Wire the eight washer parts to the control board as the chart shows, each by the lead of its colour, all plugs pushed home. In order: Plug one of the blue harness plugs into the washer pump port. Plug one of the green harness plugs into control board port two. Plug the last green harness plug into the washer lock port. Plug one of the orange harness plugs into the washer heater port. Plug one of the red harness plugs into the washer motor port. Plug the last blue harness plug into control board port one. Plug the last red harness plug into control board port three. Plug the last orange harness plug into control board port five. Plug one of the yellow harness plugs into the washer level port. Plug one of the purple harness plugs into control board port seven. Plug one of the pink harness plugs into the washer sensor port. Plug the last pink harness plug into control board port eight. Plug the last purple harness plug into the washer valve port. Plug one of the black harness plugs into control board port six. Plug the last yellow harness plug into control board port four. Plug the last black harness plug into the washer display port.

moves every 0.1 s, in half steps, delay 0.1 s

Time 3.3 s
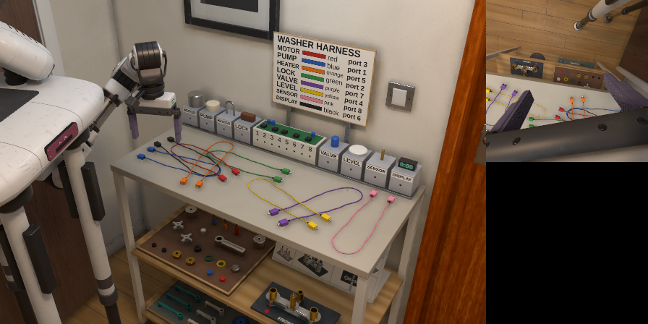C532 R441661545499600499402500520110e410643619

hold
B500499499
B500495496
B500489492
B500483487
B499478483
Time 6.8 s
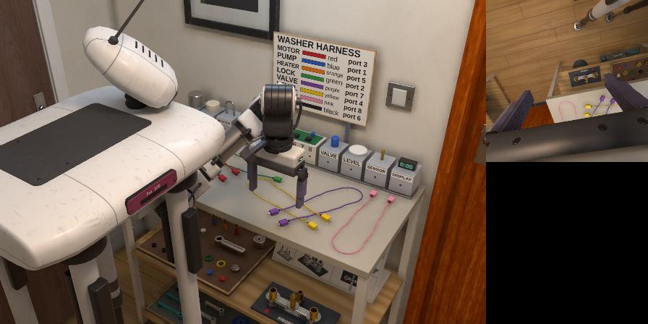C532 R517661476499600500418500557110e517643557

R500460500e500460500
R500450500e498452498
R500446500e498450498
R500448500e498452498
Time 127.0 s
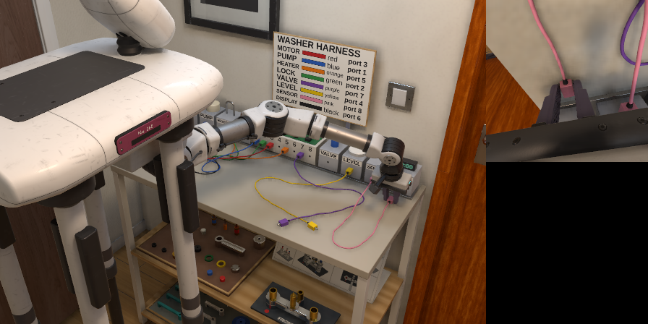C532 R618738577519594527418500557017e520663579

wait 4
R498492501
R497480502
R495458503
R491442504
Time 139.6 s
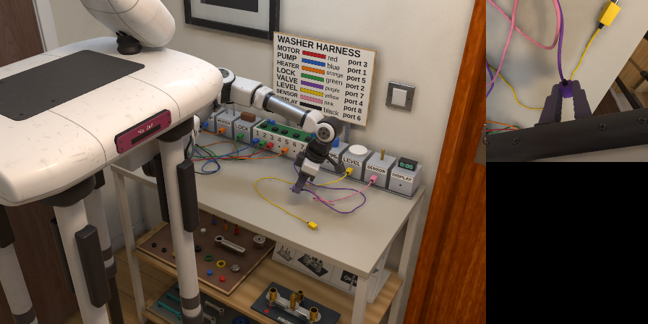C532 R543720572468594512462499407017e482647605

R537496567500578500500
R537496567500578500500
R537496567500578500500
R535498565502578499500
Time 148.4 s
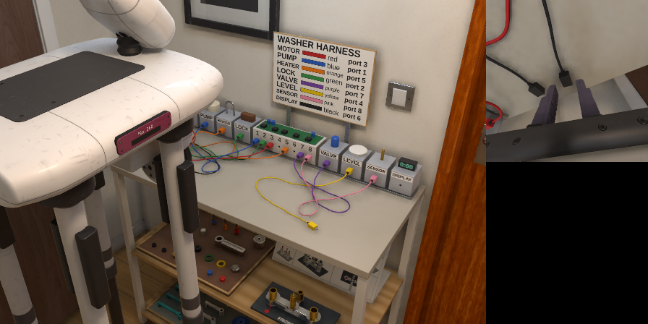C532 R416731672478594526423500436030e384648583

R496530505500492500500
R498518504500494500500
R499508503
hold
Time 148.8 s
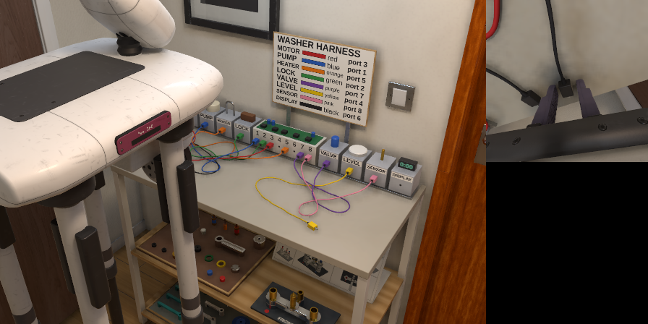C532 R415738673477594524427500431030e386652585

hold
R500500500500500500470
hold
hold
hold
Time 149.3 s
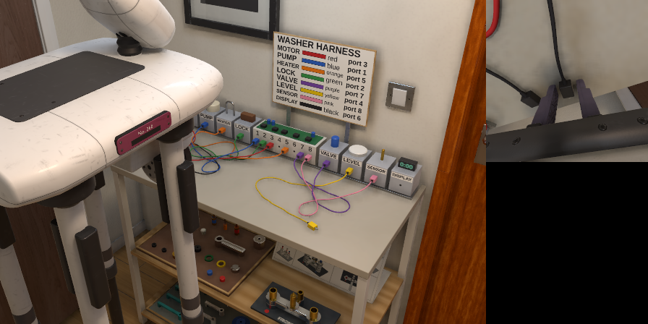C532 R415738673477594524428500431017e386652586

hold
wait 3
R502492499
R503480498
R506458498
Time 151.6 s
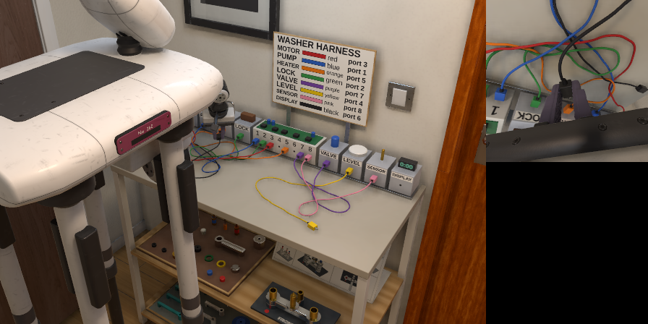C532 R482720651498594533400499495017e405640598

R612502462499536498500
R613502463499536498500e563518535
R614500465500536500500
R613498466500536500500
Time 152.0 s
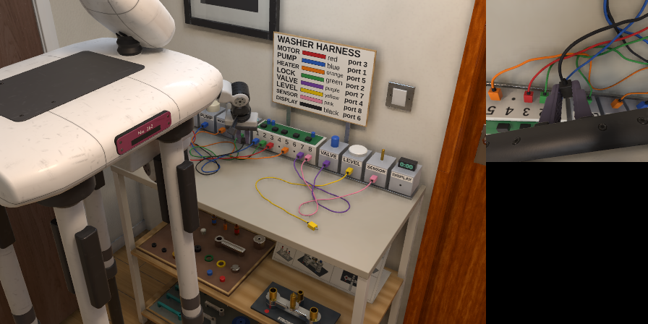C532 R505720644507594533402500521017e417643604

R613498466500536500500
R608502467501534497500
R602506471501532497500
R583518477502526499500
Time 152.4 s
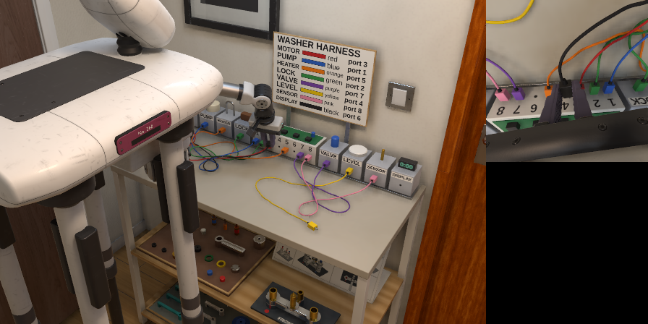C532 R525720638514594531409500542017e429644608

R563528486500520500500
R538536496500514500500
R519538504500508500500
R508532504502504499500
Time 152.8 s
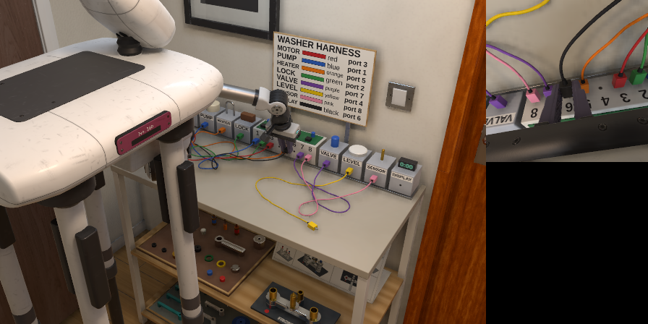C532 R539726635518594528417500556017e441649611

R504522502
hold
R500502500
hold
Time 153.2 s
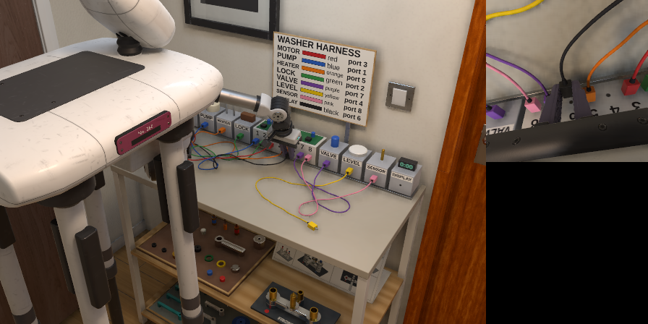C532 R539730635519594528417500557017e441651612

hold
R502500503
R505500507
R506500508
R506500508
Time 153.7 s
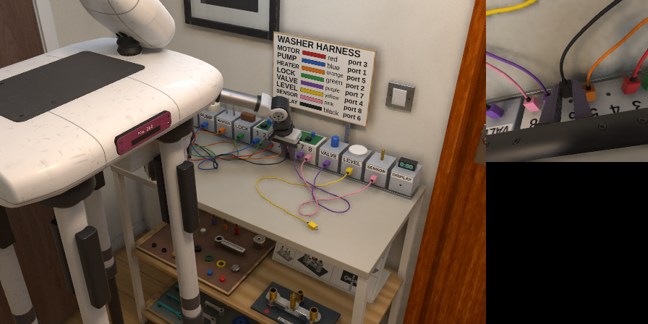C532 R540730636519594529417500556017e442651612

R506500508
R507500510
R507500510
R508500509
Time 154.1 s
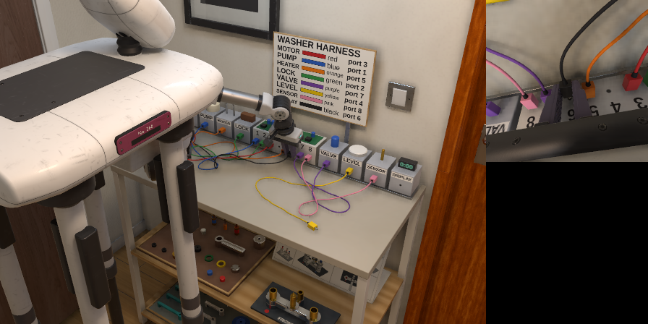C532 R541730638519594529417500556017e443651612

R508500509
R508500512
R508500512502502499500
R509500513
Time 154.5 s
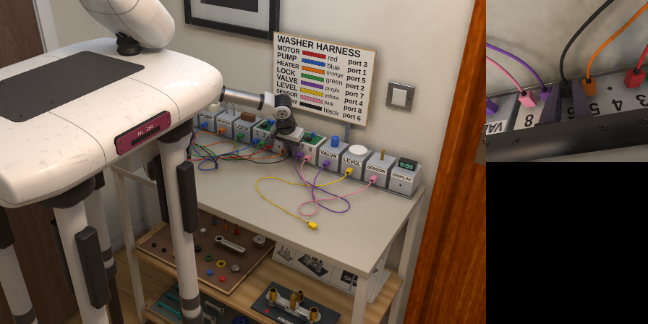C532 R542730639519594528418500557017e445652612

R510500515
R511500516
R510500515
hold
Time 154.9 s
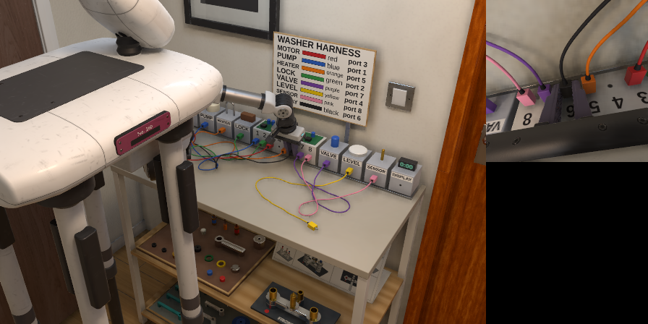C532 R543730640518594527418500557017e446652612

hold
hold
hold
hold
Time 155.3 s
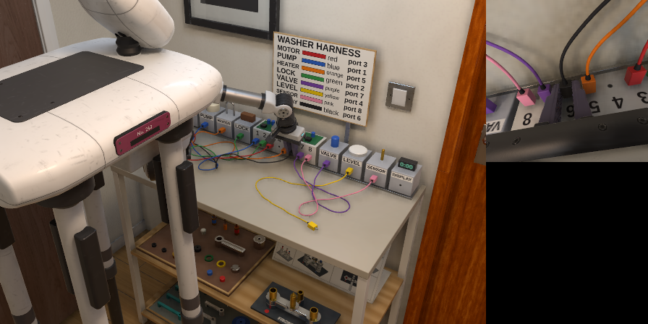C532 R543730640518595527418500557017e446652612

hold
hold
hold
hold
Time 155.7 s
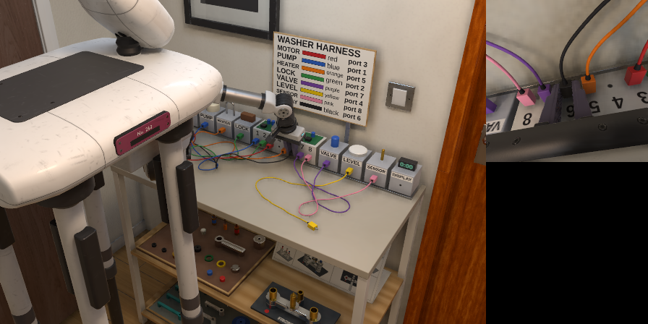C532 R543730640518595527418499557017e446652612

hold
hold
hold
hold
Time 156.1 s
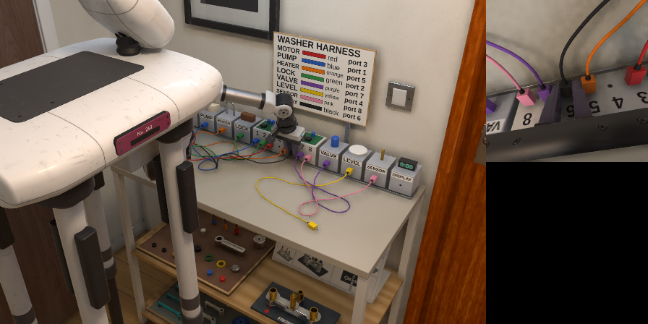C532 R543730640518595527418499557017e446652612

hold
R505500507
R500500500505500497514
R499500498503500498507
hold
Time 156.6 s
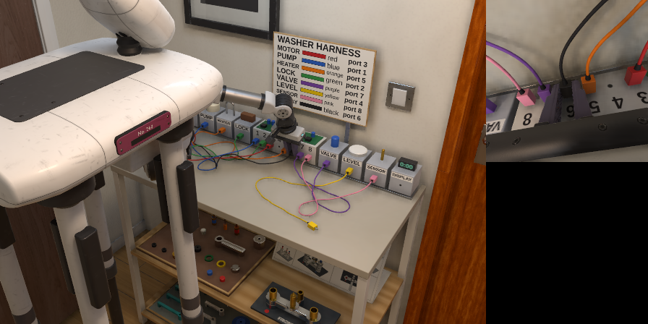C532 R543730640519594528418499557017e445652612

hold
hold
hold
hold
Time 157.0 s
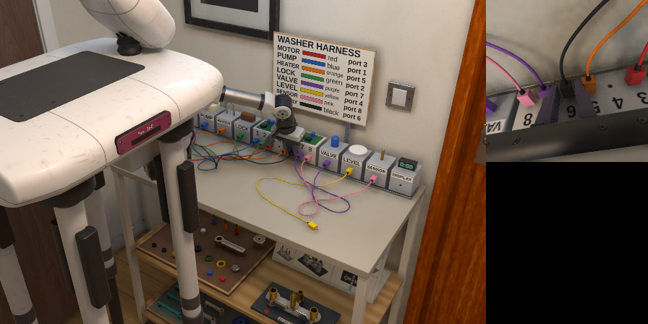C532 R543730640519594529418499557024e445652612

R498494497
R495486493
R491474487500498500500
R490466478498496501506
R489464459493490505500
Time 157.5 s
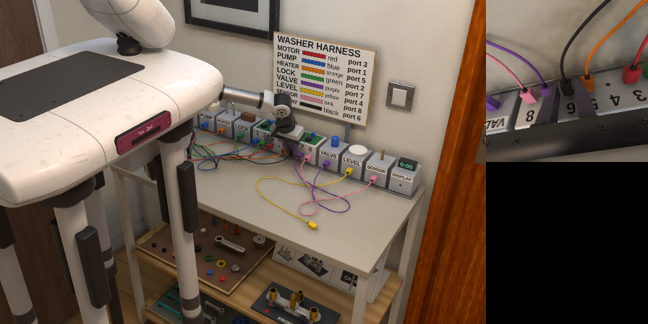C532 R542726638519594529417500556024e443649611

R492468440487480506500
R497476415480468509500
R502488397473458514500
R507494383467452513500
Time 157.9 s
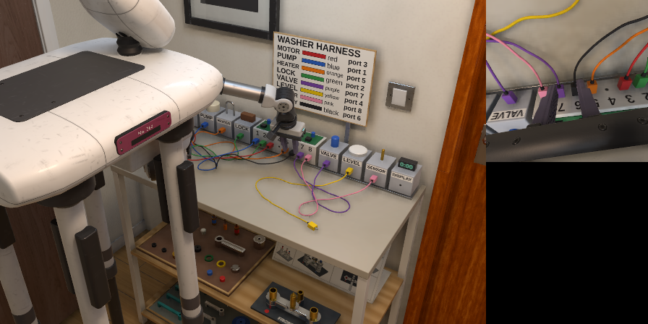C532 R540720624510597521409501542030e447644611

R508498378466448511500
R509500375464446508500
R512502373462446504500
R511502376461446500500
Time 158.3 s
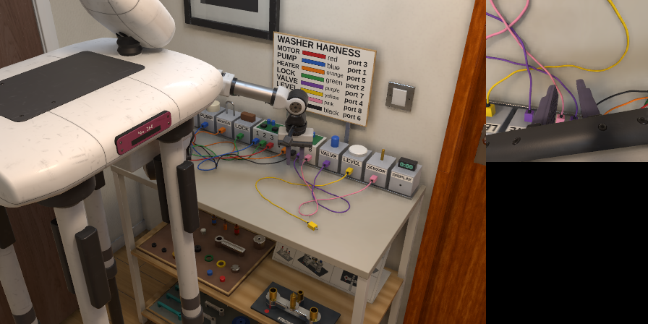C532 R542719602500600503401500511030e453645611

R511502376463448496500
R509500375463448492500
R509502375463448489500e479544505
R509508387468450488500e475548505
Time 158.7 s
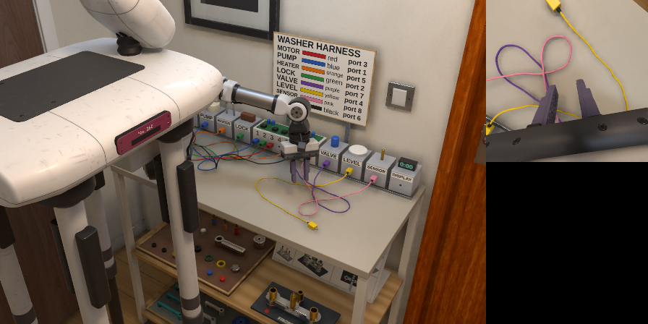C532 R544719573508597475405500470030e452653612

R510514398472456488500e476544504
R509522418478466489500e482536502
R508524438483474490500
R507520461490484492500
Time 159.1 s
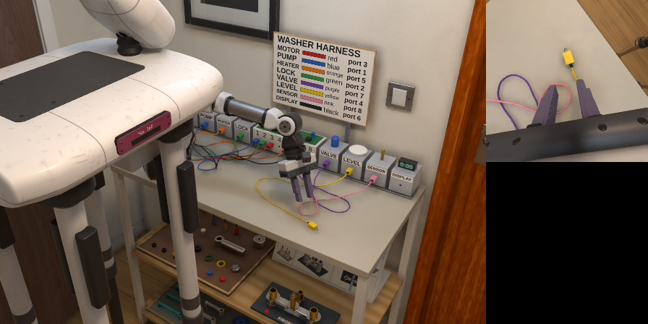C532 R546723554524590463417499444030e450660613

R503512476494492495500
R500508490
hold
hold
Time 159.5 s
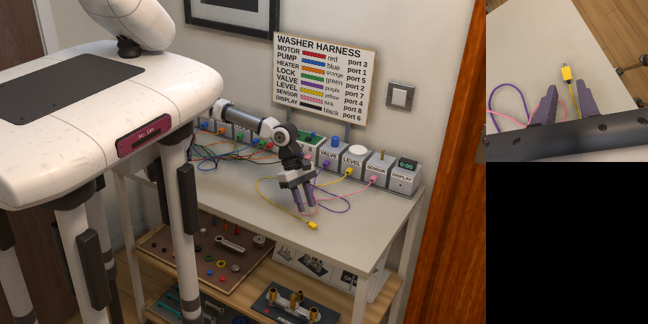C532 R547725550529588461420499440030e449662613

R500500500
hold
R502506496
R504514495500498500500
R508526490
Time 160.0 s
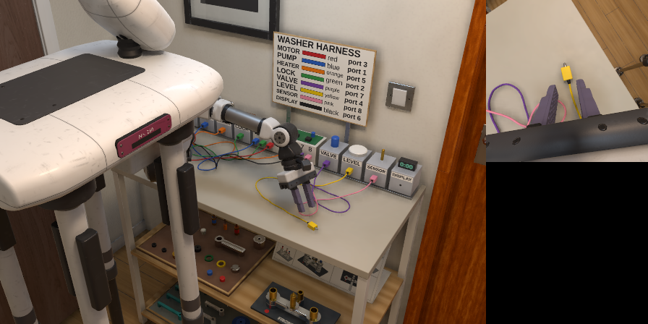C532 R547726550529588461420499440030e450663613

R511534485500496500500
R514540481
R515538483501496502500
R513530486
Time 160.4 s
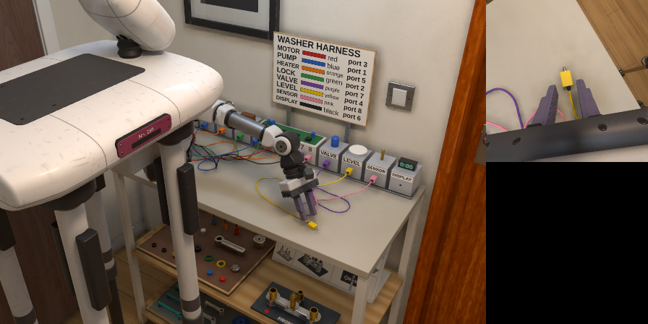C532 R550733547529588462422499438030e455666612

R509518492502498499500
R504508495
R502502499
hold
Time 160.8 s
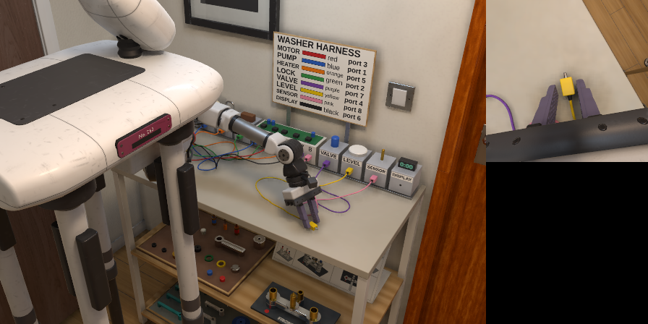C532 R551736545530588463422500437030e457667612

R500500500500500500470
hold
hold
hold
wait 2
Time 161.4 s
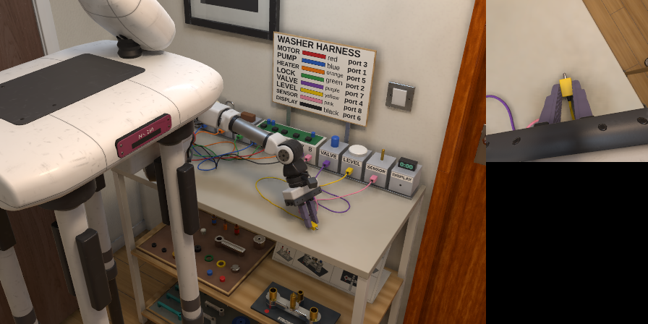C532 R551736545530588463422500437016e457667612

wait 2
R499492503
R499480503
R498462504
R496448508500498500500
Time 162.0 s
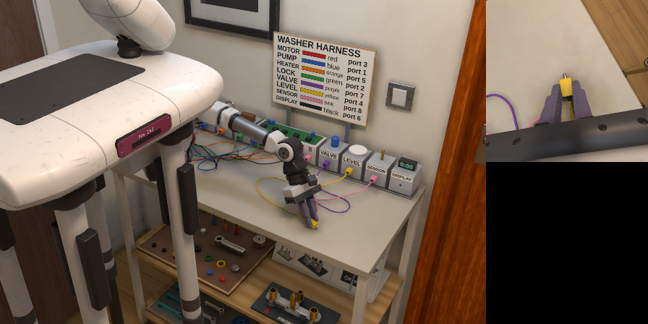C532 R551732546530588463422500437016e456665612

R492440520500492500500
R488440535500484500500
R485454556498472501500
R482470576498460501500
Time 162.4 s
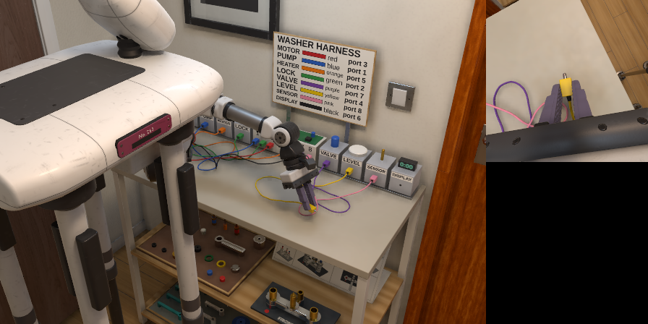C532 R549721552534588466430500429016e448658612

R477484596499450498500
R473494609502444499500
R473498613500440500500
R475500612500438500500
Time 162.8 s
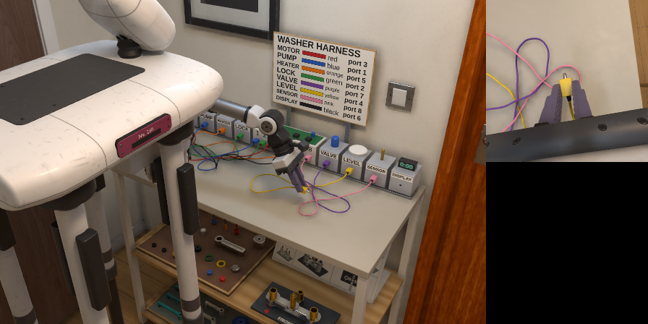C532 R544719574544588481462499408016e432654610

R473498613500438500500
R472498614502438499500
R471496613502438499500
R470496611500440500500
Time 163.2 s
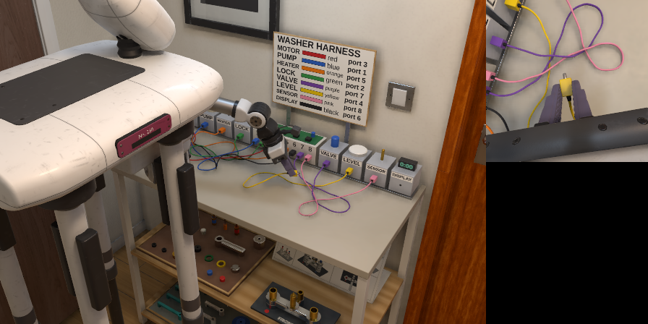C532 R539718597549587502505499400016e421651607

R470496611500440500500
R471498613502438499500
R470498611502438499500
R470500611500440500500
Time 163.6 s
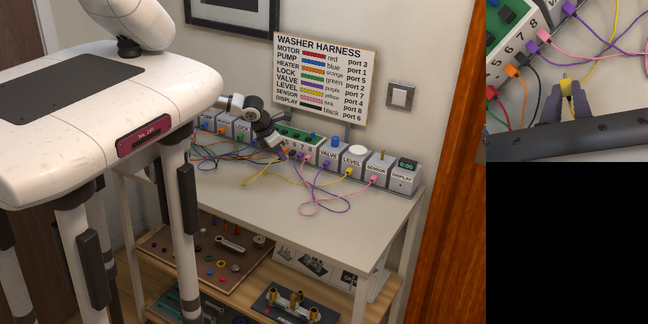C532 R533718617545587520541499409017e418650606

R472502604500442500500
R477508594503446501500
R486520575503456501500
R493530556501468502500
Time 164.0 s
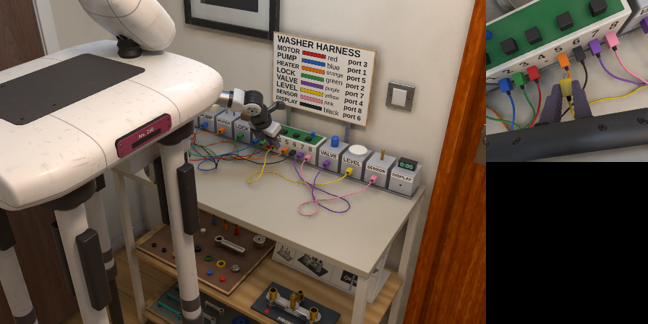C532 R527720640533587537576499435017e420651607

R499538534500480500500
R502538518500488500500
R505532507
R502522503
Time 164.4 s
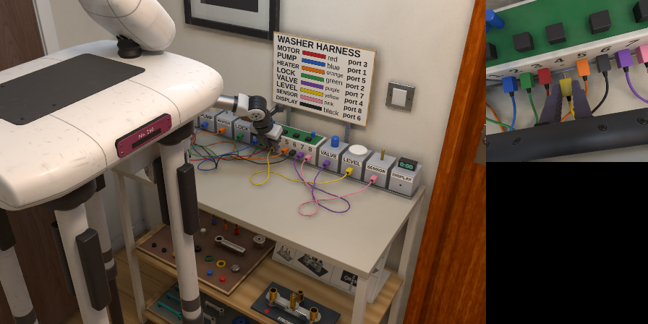C532 R528726645529587540582499443017e423654608

hold
R500502500
hold
hold
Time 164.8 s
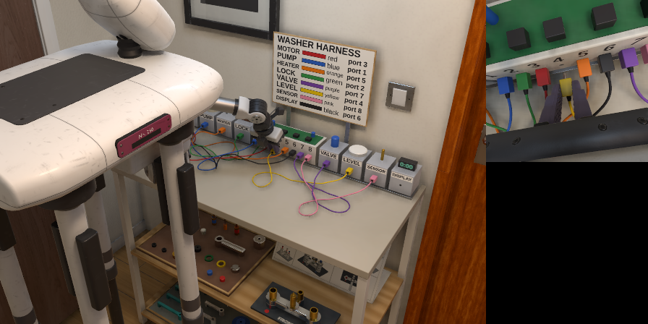C532 R528728645529587540582499443017e424656608

hold
hold
hold
hold
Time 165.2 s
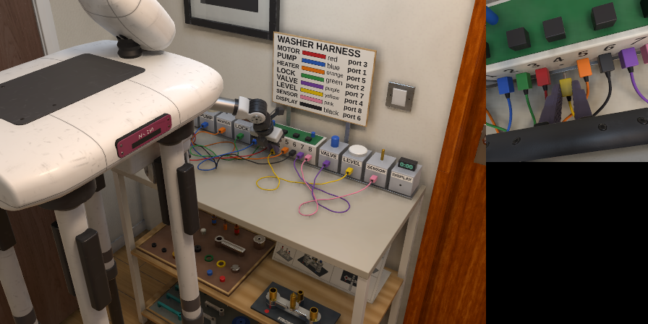C532 R528728645529587540582499443017e424656608

hold
hold
hold
hold
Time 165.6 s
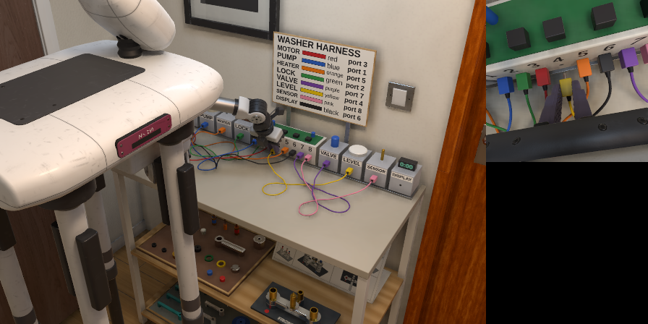C532 R528728645529587540582499443017e424656608

R501500502
R503500505
R504500509
R504500509502498499500
R505500511
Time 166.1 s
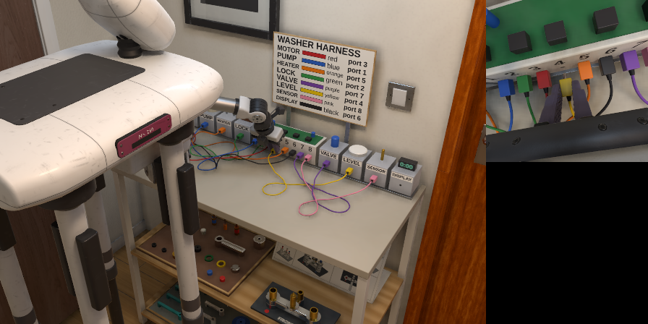C532 R528728647529587540582499443017e424656609

R507500510
R507500510
R506500508
R506500508
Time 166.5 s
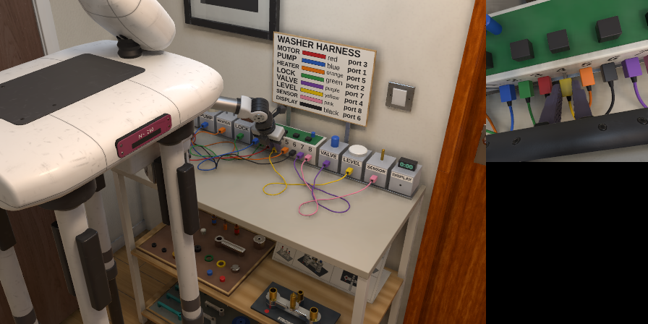C532 R529728648529587541582499443017e426656609

R507500510
R508500512500500500500
R509500513
R510500515
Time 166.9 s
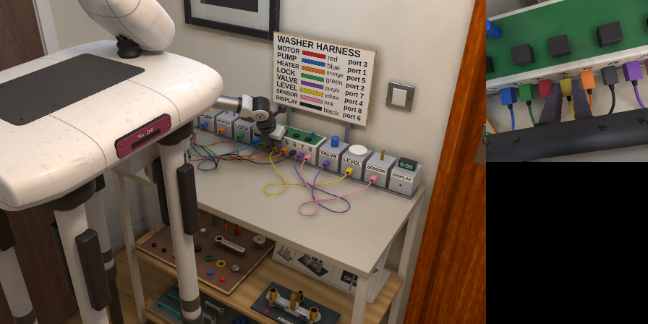C532 R530728649528587540582499443017e427656609

R510500518
R509500516
hold
hold
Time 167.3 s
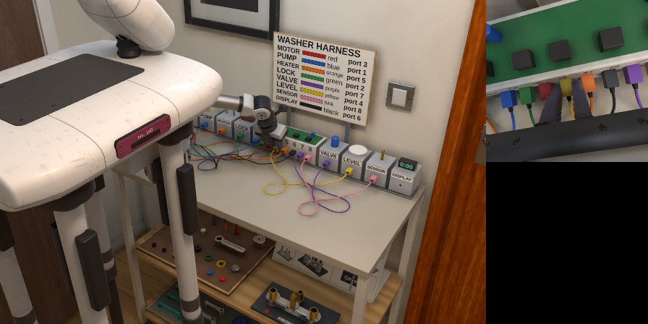C532 R531728650527588539582499443016e428657610

R503500508
R499502503503500498515
R498502501503500498507
hold
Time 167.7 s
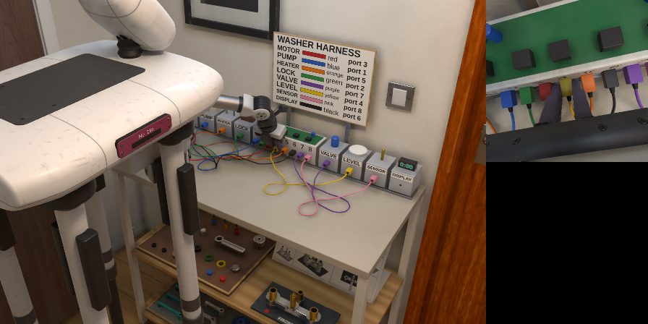C532 R531728650528587540582499443024e427657610

hold
hold
hold
R502498499
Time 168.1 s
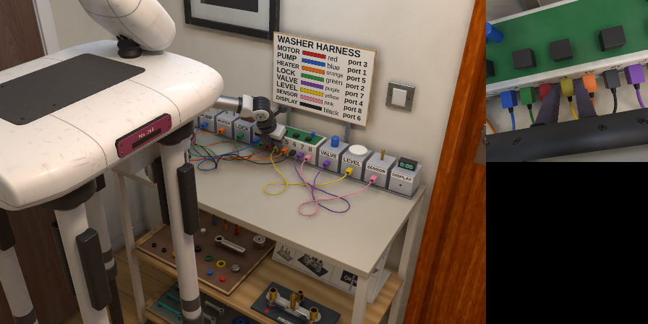C532 R530728650528587540582499443023e427657610

R499492496
R495482493
R486470490500498500500
R476462490500494500506
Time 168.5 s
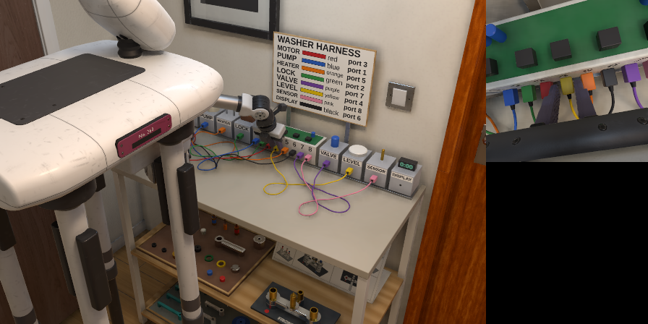C532 R530726649529587540582499443023e427656609

R456460496500484500500
R436464505500472500500
R411478522498456501500
R394492537498444501500
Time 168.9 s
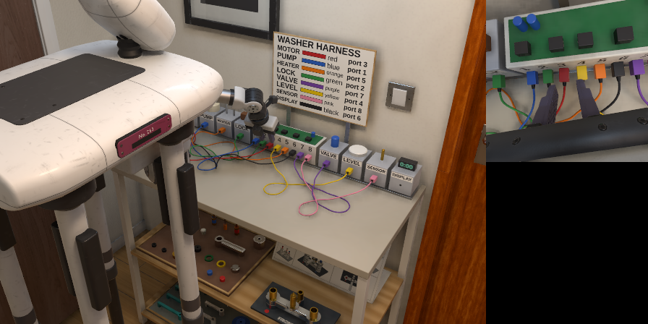C532 R517718650520587545592499460029e418650606

R386500542498436501500
R383502545500434500500
R381500546500434500500
R378502548498434501500e475490485
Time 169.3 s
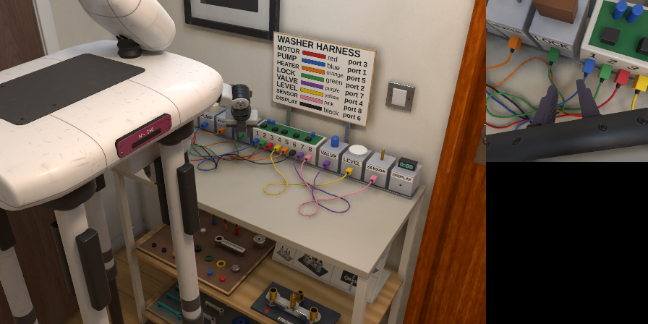C532 R493718659499587549600499505029e410649602

R378500548498434501500
R378498545498434501500
R378496545498434501500
R380496548500434500500
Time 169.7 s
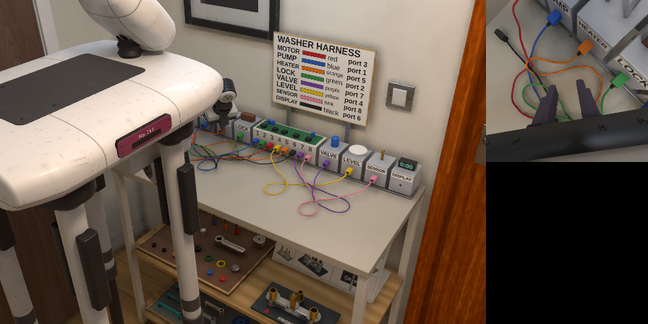C532 R471718668479588543590499544029e406648600

R380500548501434502500
R382506547500434500500
R391512543498440501500
R404518540500446500500
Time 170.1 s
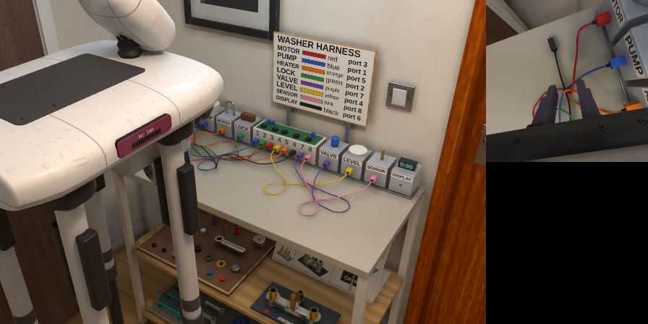C532 R443719678461588527556500583029e404650599

R425526532500458500500
R441532524501468502500
R461528514501480502500
R478520508500490500500
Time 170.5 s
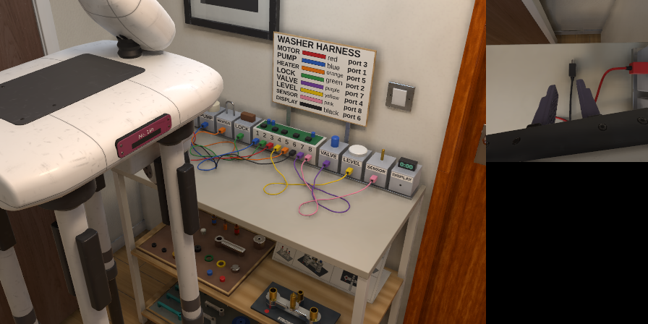C532 R431724683456588517535500594029e406654601

R492508506500496500500
hold
hold
hold
